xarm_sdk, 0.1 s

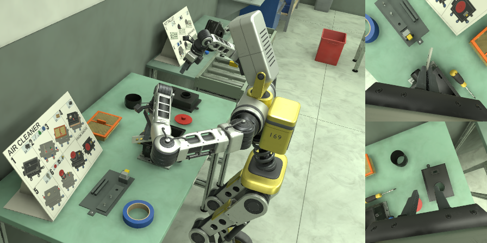R 458 -274 224, 40 -4 -92, -9 -100 1, 39. L 416 228 148, 20 17 -96, 65 -76 0, 3. Base. Camera -91 1363 1075, 25 -79 -56, -92 -37 11
right.set_servo_cartesian([457.7, -274.4, 224.4, 179.6, -23.6, -4.7])
right.set_gripper_position(300)
left.set_servo_cartesian([415.7, 228.0, 147.9, -179.8, -15.2, 40.3])
left.set_gripper_position(21)
base.move(0.0, 0.0, 0.0)

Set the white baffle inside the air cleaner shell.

right.set_servo_cartesian([457.7, -274.7, 223.6, 179.6, -23.6, -4.7])
left.set_servo_cartesian([398.5, 183.0, 146.8, -179.8, -15.3, 30.6])
left.set_gripper_position(0)
